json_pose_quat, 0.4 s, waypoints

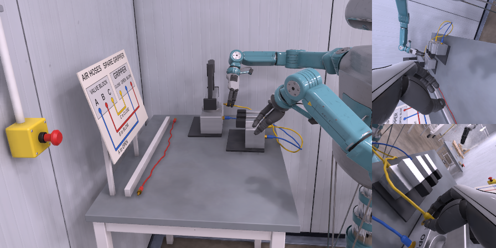R 483 -459 1016, 19 -3 -98, 17 99 0, 10, tips 15 34 124, 21 58 126, 4 59 125. L 495 148 1133, 59 -16 -79, 27 96 0, 26, tips 15 -26 124, 21 -68 125, 4 -67 125. Base. Camera 720 1081 1520, -1 -93 -36, -100 3 -5
{"right": {"position": [0.483, -0.459, 1.016], "rotation": [0.096, 0.084, 0.992, -0.006], "gripper": 0.010, "thumb": [0.015, 0.034, 0.124], "index": [0.021, 0.058, 0.126], "middle": [0.004, 0.059, 0.125]}, "left": {"position": [0.495, 0.148, 1.133], "rotation": [0.323, 0.130, 0.936, -0.043], "gripper": 0.026, "thumb": [0.015, -0.026, 0.124], "index": [0.021, -0.068, 0.125], "middle": [0.004, -0.067, 0.125]}, "base": [0.000, 0.000, 0.000]}

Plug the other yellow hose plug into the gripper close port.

{"right": {"position": [0.482, -0.437, 0.957], "rotation": [0.022, 0.084, 0.996, -0.002], "gripper": 0.000, "thumb": [0.016, 0.051, 0.119], "index": [0.020, 0.047, 0.121], "middle": [0.005, 0.053, 0.122]}, "left": {"index": [0.021, -0.067, 0.125]}}
